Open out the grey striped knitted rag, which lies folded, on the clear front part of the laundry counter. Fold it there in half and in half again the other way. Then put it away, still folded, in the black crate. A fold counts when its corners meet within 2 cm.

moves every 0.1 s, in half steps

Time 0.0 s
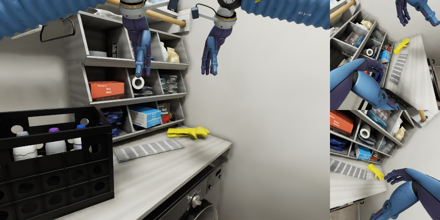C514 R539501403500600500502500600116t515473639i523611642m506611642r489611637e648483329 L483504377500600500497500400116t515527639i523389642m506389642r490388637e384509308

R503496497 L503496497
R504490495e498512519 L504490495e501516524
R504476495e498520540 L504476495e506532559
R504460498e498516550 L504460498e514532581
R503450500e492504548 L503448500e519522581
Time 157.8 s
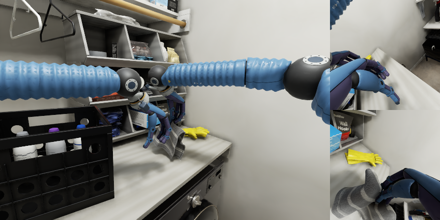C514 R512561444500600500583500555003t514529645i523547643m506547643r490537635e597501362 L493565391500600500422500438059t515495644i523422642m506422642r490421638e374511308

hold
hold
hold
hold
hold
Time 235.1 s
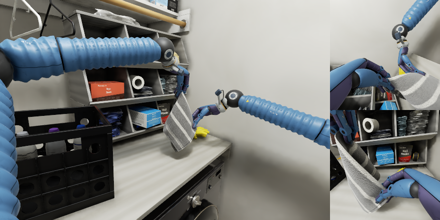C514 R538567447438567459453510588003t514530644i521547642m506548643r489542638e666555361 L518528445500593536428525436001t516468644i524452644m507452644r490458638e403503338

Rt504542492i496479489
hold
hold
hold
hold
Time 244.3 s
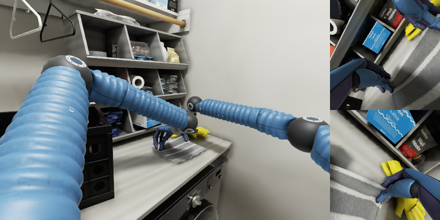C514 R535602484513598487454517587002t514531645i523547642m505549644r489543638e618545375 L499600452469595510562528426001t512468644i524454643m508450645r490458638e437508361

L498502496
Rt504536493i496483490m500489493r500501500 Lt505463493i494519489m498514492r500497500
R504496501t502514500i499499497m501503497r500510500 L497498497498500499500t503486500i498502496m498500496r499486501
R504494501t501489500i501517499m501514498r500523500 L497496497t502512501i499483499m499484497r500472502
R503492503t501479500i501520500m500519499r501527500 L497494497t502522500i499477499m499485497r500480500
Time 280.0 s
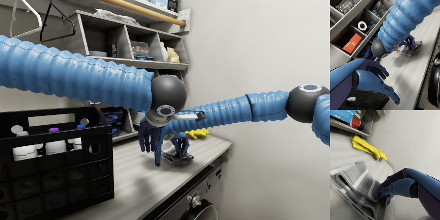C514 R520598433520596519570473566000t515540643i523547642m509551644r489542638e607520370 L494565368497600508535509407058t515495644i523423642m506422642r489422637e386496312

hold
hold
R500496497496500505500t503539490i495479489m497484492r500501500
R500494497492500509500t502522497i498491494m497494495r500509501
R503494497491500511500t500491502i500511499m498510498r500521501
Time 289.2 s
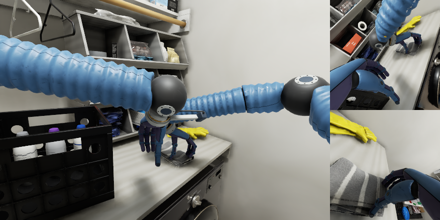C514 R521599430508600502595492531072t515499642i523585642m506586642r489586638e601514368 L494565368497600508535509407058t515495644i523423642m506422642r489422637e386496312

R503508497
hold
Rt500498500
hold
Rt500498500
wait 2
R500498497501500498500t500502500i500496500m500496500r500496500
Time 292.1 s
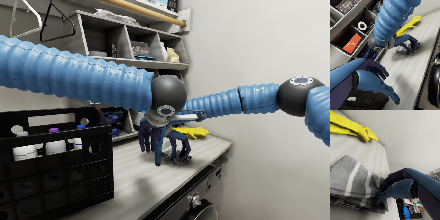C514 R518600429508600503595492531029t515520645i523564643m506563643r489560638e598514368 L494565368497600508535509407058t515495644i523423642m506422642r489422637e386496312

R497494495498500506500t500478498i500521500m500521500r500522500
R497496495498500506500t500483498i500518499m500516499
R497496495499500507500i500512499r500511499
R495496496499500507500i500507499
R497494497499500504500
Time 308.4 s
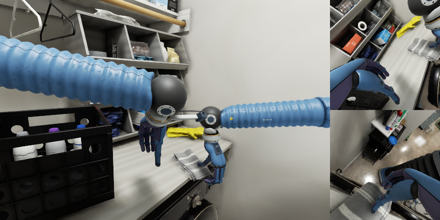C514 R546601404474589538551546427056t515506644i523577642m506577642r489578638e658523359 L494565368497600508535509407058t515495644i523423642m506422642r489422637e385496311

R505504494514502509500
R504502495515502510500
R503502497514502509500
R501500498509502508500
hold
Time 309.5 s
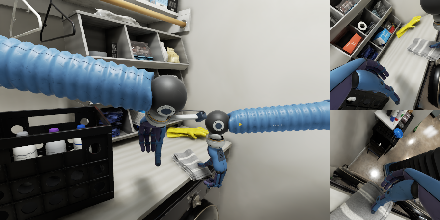C514 R546602404468582548545558432056t515506644i523577642m506577642r489578638e661523357 L494565368497600508535509407058t515495644i523423642m506422642r489422637e385496311

R490482497476498483500t500490498i500510500m500509500r500510500
R489488501480500486500t500492498m500508500
R489492504482500488500
R489492504483500489500
R490492502483500489500
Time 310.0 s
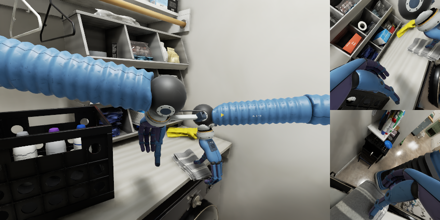C514 R543600404480594528553534422077t515496642i523587642m506588642r489588638e649522362 L494565368497600508535509407058t515495644i523423642m506422642r489422637e385496311

R490494502485500490500
R493502502491500492500
R497510500
R501514498
R501514498
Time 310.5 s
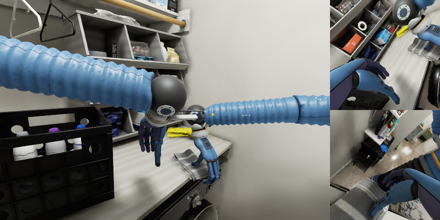C514 R542602404486597521555525420077t515496642i523587642m506588642r489588638e643523365 L494565368497600508535509407058t515495644i523423642m506422642r489422637e385496311

hold
R503500497
R505496491
R510498485
R514498483
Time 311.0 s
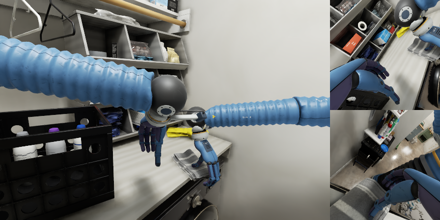C514 R542603404486597521555526420078t515495642i523587642m506588642r489588638e644524365 L494565368497600508535509407058t515495644i523423642m506422642r489422637e385496311

R514498483
R510496488
R505494494502500501500
R505486497508500506500
R508480496512500510500
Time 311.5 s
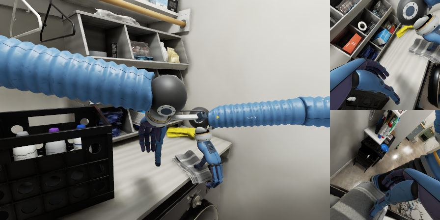C514 R544602401484596524554529421078t515495642i523587642m506588642r489588638e648523363 L494565368497600508534509407058t515495644i523423642m506422642r489422637e385496311

R508482496512500507500
hold
hold
hold
hold
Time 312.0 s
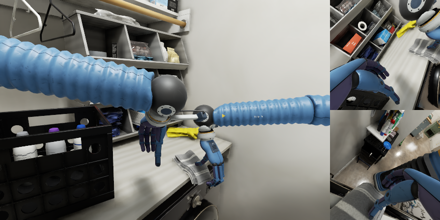C514 R545600401481594529553534423078t515495642i523587642m506588642r489588638e651522362 L494565368497600508535509407058t515495644i523423642m506422642r489422637e385496311

R503496497
hold
hold
hold
hold
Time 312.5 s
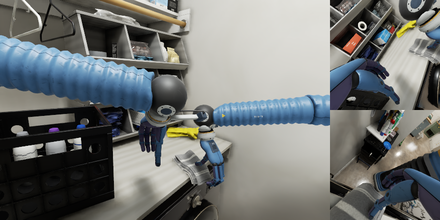C514 R545600401481594529553534423078t515495642i523587642m506588642r489588638e651522362 L494565368497600508535509407058t515495644i523423642m506422642r489422637e385496311

R505502494508500506500t500502501i500498500m500498500r500498500e512500495
R512510489518500512500t500505501i500495500m500495500r500495500
R520514485528500520500m500495500
R522518482534500525500t500504500i500495500m500495500r500495500
R522522482538500526500t500502501i500498500m500499500
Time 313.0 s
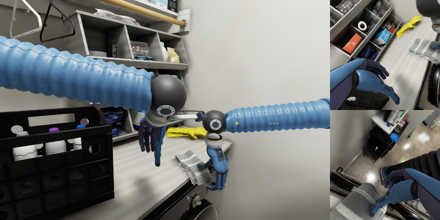C514 R546603400472586542549551429069t515500643i523583642m506583642r489584638e663523357 L494565368497600508535509407058t515495644i523423642m506422642r489422637e385496311

R517524486538500526500t500512502i500493499m500496499
R512524489538500526500t500501500i501500500m500499500
R508526494538500526500t500508501i500496499m500497499
R505526497538500526500t500496499i500502501m500500501
R503524500538498526500t500497499e544550482
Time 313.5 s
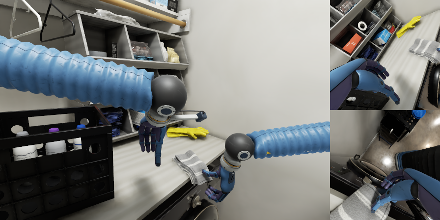C514 R548609400453554570531584455056t515508644i523578642m506580642r489581638e678532350 L494565368497600508535509407058t515495644i523423642m506422642r489422637e385497311

R500518503538498526500e542556483
R496512507538500526500e533568488
R494512511540500527500e529578490
R491510514540500527500
R492504516537500525500
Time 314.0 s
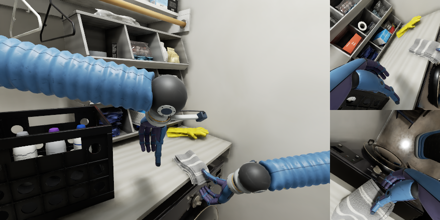C514 R547611402444519581511598485061t515504643i523580643m506580643r489581638e687549346 L494565368497600508534509407058t515495644i523423642m506422642r489422637e385496311

R492502516532500521500
R493500512524500517500
R496500507517500511500
R497496503511500506500
R500496500
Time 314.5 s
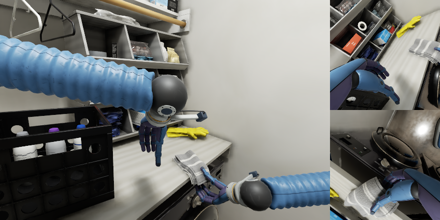C514 R544610406443492582495600507061t515504643i523580643m506580643r489581638e689565344 L494565368497600508535509407058t515495644i523423642m506422642r489422637e385496311

hold
hold
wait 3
R498498499e496494505
hold
hold
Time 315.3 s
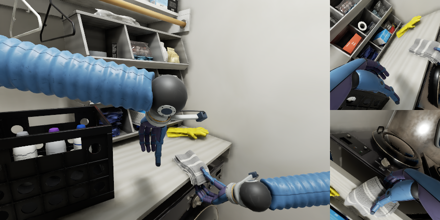C514 R544610406444491582495600508061t515504643i523580643m506580643r489581638e689564345 L494565368497600508535509407058t515495644i523423642m506422642r489422637e385496311

hold
R500496500t500504500i500496499m500496499r500496500
R497494503t500505501i500494500m500494500r500495500
R497492503t500505501r500495500
R500492500t500505500i500495500m500495500r500494500
R501492498i500494500m500494500r500494500
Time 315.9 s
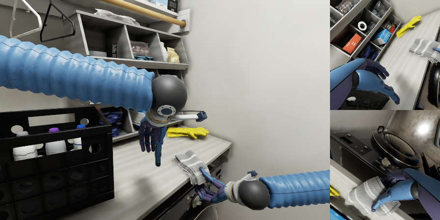C514 R543610407444491582495600508049t515510644i523574643m506574642r489575638e688564345 L494565368497600508535509407058t515495644i523423642m506422642r489422637e385496311

R500492497t500504500i500494500r500494500
R500490497t500505500i500495500m500495500r500494500
R503490497t499505500i500494500m500494500r500494500
R505492497t499505500i500494500r500494500
R504492495t499505500i500494500m500494500r500494500
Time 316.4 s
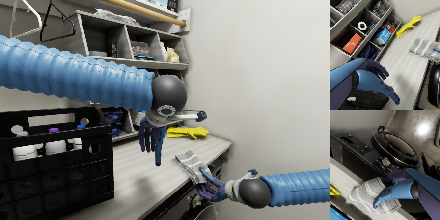C514 R543608407444491582495600507034t515517644i523566643m506566643r489566638e689563345 L494565368497600508535509407058t515495644i523423642m506422642r489422637e385496311

R505490494t500505500i500494499m500494499r500494499
R505490494t500505500i500493499m500494499r500494499
R506492492t500505500i500493499m500494499r500494500
R506492492t500501500m500494500r500495500
R505494494i500494499m500494499r500495500
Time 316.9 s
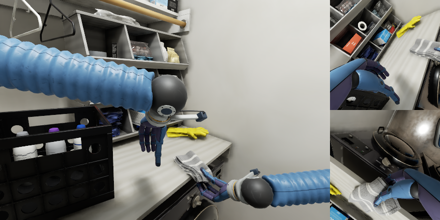C514 R545607406444491582495600508025t515520644i523559643m506560643r489557638e690562344 L494565368497600508535509407058t515495644i523423642m506422642r489422637e385496311

R504494495i500493499m500493499r500494500
R504496495t500501500m500492498r500494500
Rt500501500i499493499r500494499
R501496496t500501500i499493499m500492498r500493499
Rt500501500i499492499m500492498r500494499
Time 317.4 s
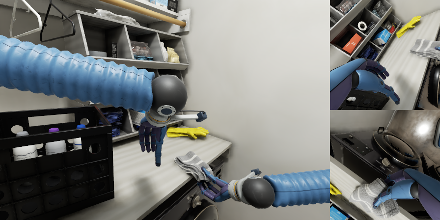C514 R545607405444491582495600508024t515516644i524554643m506555644r489549638e691562343 L494565368497600508535509407058t515495644i523423642m506422642r489422637e385496311

Rt500501500i499498499m500492498r500494500
Rt500501500i499497499m499496498r500497500
Rt500516501i498490495m499493496r500499499
Rt501532500i497482492m499489494
Rt502544496i495477488m499486492
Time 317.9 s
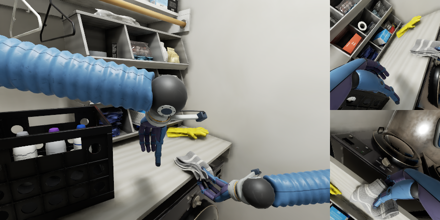C514 R545607405444491582495600508018t514519645i524551642m506553644r489546638e690562343 L494565368497600508535509407058t515495644i523423642m506422642r489422637e385496311

Rt503542495r501498500
Rt502540494i493477489m500485492r501496499
Rt502541495r501494499
Rm499484492r501493496
Rt502541494i491477489r500493496
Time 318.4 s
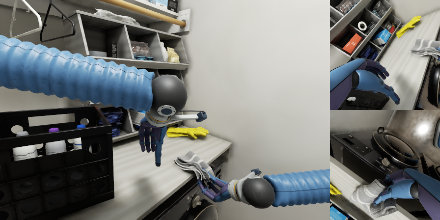C514 R545607405444491582495600507013t516523645i527550643m507551643r490545638e690562343 L494565368497600508535509407058t515495644i523423642m506422642r489422637e385496311

Rt502541494
hold
hold
hold
R499476502495500496500e491464508
R498454506488500493500
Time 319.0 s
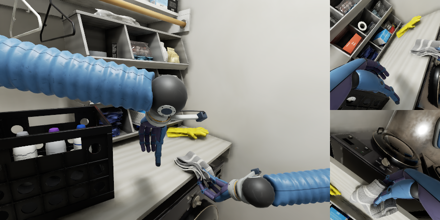C514 R545605405444493582496600506013t515522645i526549643m505551643r489544637e690559344 L495565368497600508535509407058t515495644i523423642m506422642r489422637e385496311

R494442508483500489500
R491438511482500488500
R489434514479498485500i491477488e468400510
R488430518474496481500m500484492
R485426521471494479500
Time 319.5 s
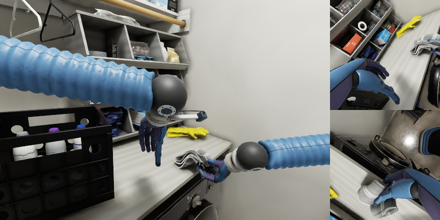C514 R542591409443515581509599488012t515523645i526549644m505551644r489544637e684535346 L494564368497600508535509407058t515495644i523423642m506422642r489422637e385496311

R484426526469494477500t502542494
R480422528469492477500i491476487
R476420527471492476500m500483490e438428516
R471418523472488477500i491475487e431436518
R466418519475486480500
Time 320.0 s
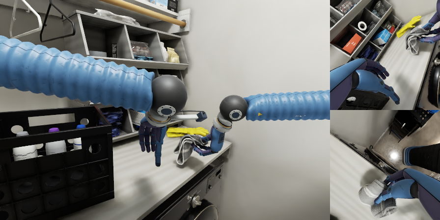C514 R536573416444547568531588464012t515524645i525550644m504551645r489544637e670513349 L494565368497600508535509407058t515495644i523423642m506422642r489422637e385496311

R465418518478484479500i492474486
R463418516480484481500t503541493m501482490
R463422516483484483500
R466430513486486486500t503541494i492473486r501495498
R475448508489488488500t502542493i492472485m498480489
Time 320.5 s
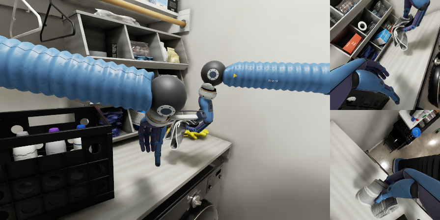C514 R526554420445567550550574456011t515526645i525550645m508552646r489542636e652504354 L494565368497600508535509407058t515495644i523423642m506422642r489422637e385496311

R486464504494492492500
R496480502i491471485r501497499
Rt502542493m496479489
Rm495479489
hold
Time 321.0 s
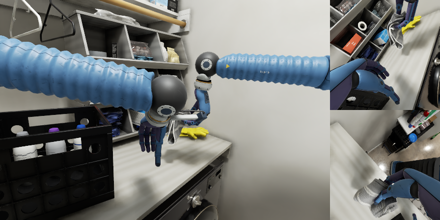C514 R524550420445570545554571455011t516525644i525550645m510552646r490541637e648502354 L494565368497600508535509407058t515495644i523423642m506422642r489422637e385496312

hold
Rm501478488r500497498
R501496498500500500500
R503496497i491471484
Rm494479489r500498499
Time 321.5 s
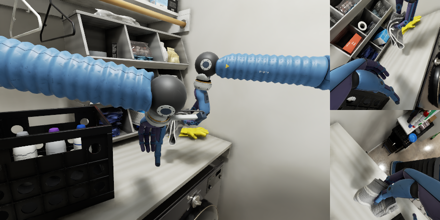C514 R524550421446571545554571455010t516525644i525550645m511551646r490540636e647502355 L494565368497600508535509407058t515495644i523423642m506422642r489422637e385496311

hold
hold
hold
Rt502543493
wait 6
R501498506498504499500
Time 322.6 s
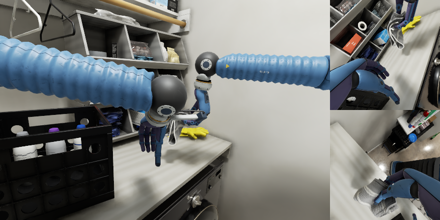C514 R524550421446571545554571455011t516525644i525550645m511551647r489540636e648502355 L494565368497600508535509407058t515495644i523423642m506422642r489422637e385496311

R497502516495510496500e471496510
R493506531491518495500e453498516
R490508544487526494500e438502522
R488512552485530493500
R488510555485532493500
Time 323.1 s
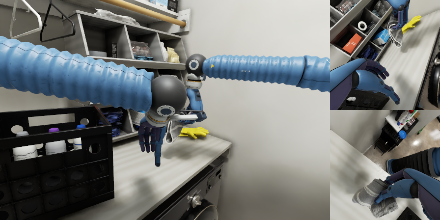C514 R522553432459578547547562437010t515526644i525550645m511552647r489540636e636502358 L494565368497600508535509407058t515495644i523423642m506422642r489422637e385496311

R490512554485534493500
R490512554486534491500t503543493
R488510552485532490500
R488510552484532492500
R488510552485532493500
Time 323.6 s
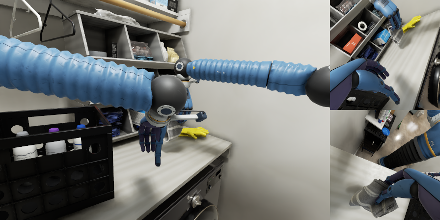C514 R519558446479588543528548417010t514526644i525549645m511552648r489541636e615506364 L494565368497600508535509407058t515495644i523423642m506422642r489422637e385496312

R488512555486532491500
R488512555486532491500
R488512552486530491500m494477487
R493508543488526493500e383562513
R495506532491520495500e396560507
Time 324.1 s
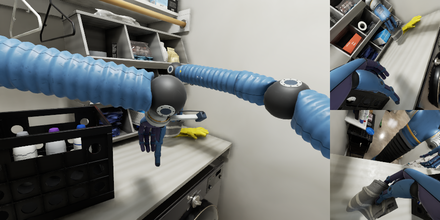C514 R517562460496594534508534406009t512526644i525550645m499551647r489539636e589517368 L494565368497600508535509407058t515495644i523423642m506422642r489422637e386496312

R499504520495514496500r501498499
R501500508r501498499
R504496501501504498500
hold
hold
